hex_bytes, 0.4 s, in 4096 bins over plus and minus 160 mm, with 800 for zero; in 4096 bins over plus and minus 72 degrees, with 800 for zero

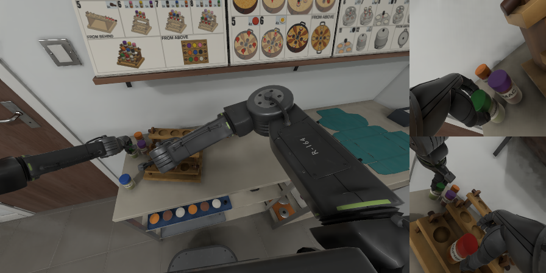R -151 476 336, -4 99 15, -24 -15 96, 72, tips 13 -3 105, 17 81 106, 3 82 105, -10 82 102, -24 82 89. L -384 555 438, -5 99 14, 31 15 -94, 35, tips 13 -13 104, 18 -62 105, 3 -60 105, -10 -55 102, -23 -57 92. Base. Camera 620, 0 73 69, 100 0 0

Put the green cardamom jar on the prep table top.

7FD7C997280080080067D8008AF80480075D80180074E8008007468008107668257F57EC80A8008008008B97E29008338097438277FC7B08128007F38007FF7F2800800800800
